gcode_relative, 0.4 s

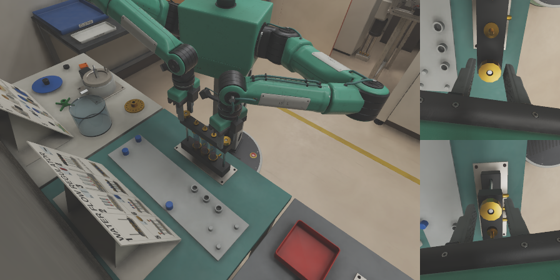R 462 36 184, 1 0 -100, -99 17 -1, 40. L 513 209 180, 0 0 -100, -91 42 0, 40. Camera 1052 388 826, -60 -26 -75, -42 91 2

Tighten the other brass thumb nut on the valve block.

T1 G91 G1 X-0.8 Y-0.2 Z0.1 A-0.6 B0.0 C50.4 S40.2
T2 G91 G1 X0.4 Y-0.4 Z0.9 A0.0 B0.0 C49.8 S40.2
